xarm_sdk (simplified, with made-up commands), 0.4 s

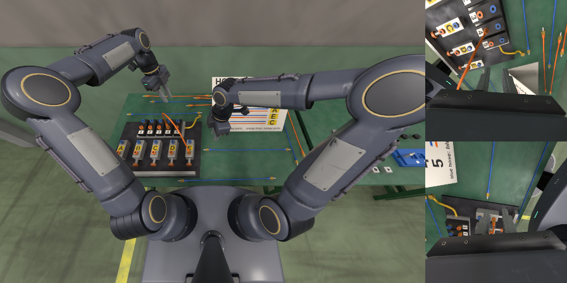R 366 -12 203, -3 14 -99, -96 -26 0, 24. L 533 205 259, -8 -20 -98, 92 -40 1, 24. Base. Head 0 60. Camera 40 0 715, 50 0 -87, 0 -100 0
right.set_servo_cartesian([365.9, -12.0, 203.0, -179.7, 8.2, -74.7])
right.set_gripper_position(186)
left.set_servo_cartesian([533.1, 205.1, 258.5, 179.7, 12.7, 66.3])
left.set_gripper_position(186)
base.move(0.0, 0.0, 0.0)
head.move(-0.1, 60.0)

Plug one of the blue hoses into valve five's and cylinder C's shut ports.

right.set_servo_cartesian([375.7, -136.2, 173.2, -180.0, -8.0, -77.7])
right.set_gripper_position(325)
left.set_servo_cartesian([508.7, 118.4, 254.6, 180.0, 12.0, 96.3])
left.set_gripper_position(325)
base.move(-0.1, 0.0, 0.0)
